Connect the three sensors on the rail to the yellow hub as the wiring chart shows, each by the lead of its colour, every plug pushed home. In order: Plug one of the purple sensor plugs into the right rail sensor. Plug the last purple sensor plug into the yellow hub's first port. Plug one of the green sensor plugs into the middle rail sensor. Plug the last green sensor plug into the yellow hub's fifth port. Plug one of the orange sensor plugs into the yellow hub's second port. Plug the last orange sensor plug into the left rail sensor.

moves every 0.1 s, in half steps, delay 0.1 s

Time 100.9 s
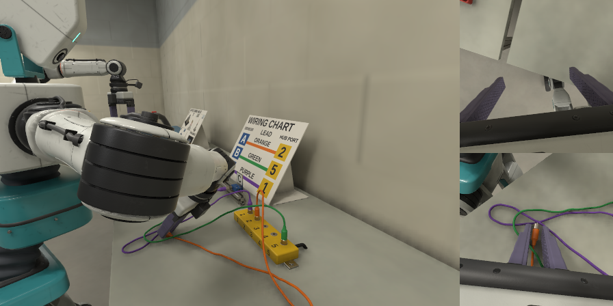C513 R450588404444576534552500585021e473516309 L384539518500600499577499436128e309474506

hold
R500500500
R500500500500500500479
hold
hold
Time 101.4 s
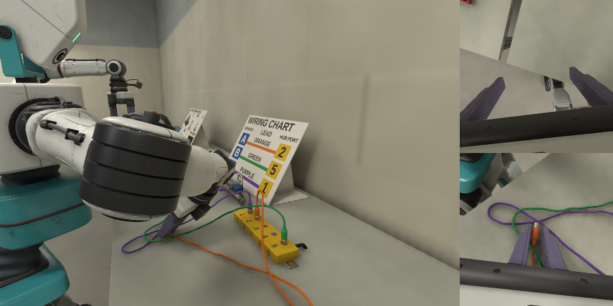C513 R450589404444576534552500585021e473516310 L384539518500600499577499436128e309474506

hold
hold
hold
hold
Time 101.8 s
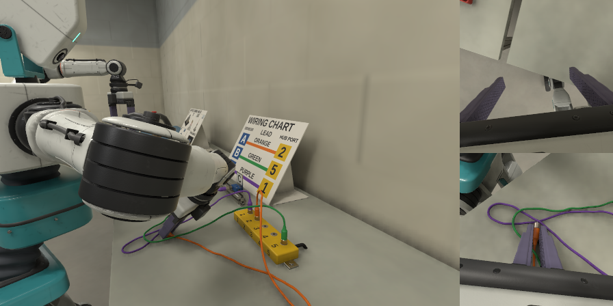C513 R450589404444576534552500585012e473516309 L384539518500600499577499436128e309474506

hold
R507498496
R515498491
R517496490
R516490492
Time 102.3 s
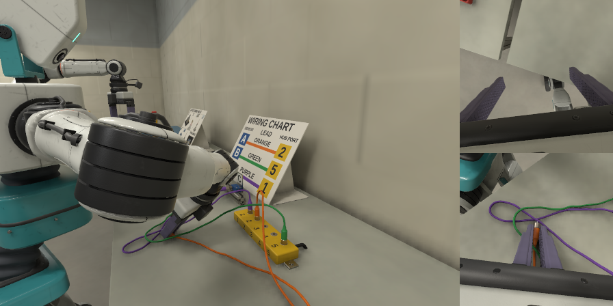C513 R452589403444576534552500585012e473516309 L384539518500600499577499436128e309474506

R515470498
R512450503498502501500
R509452513496514501500e490508491
R508464525495528503500
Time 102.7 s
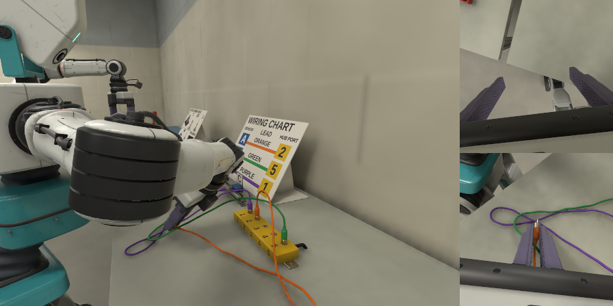C513 R455581402445576534554501584012e471516308 L384539518500600499577499436128e309474506

R510470535497534505500
R512472544497536505500
R512472550497536503500
R511472554497536503500
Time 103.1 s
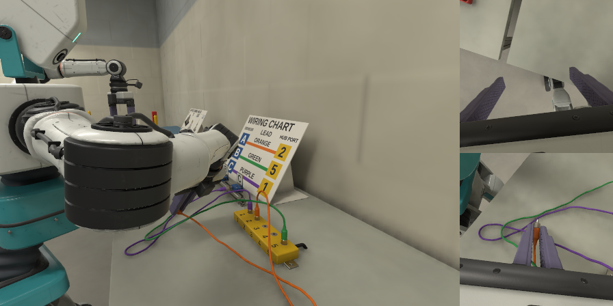C513 R458574410453576545573506568012e470517307 L384539518500600499577499436128e309475506

R515474557497538503500
R518476560497538503500
R517478564499536506500
R516480568499536506500
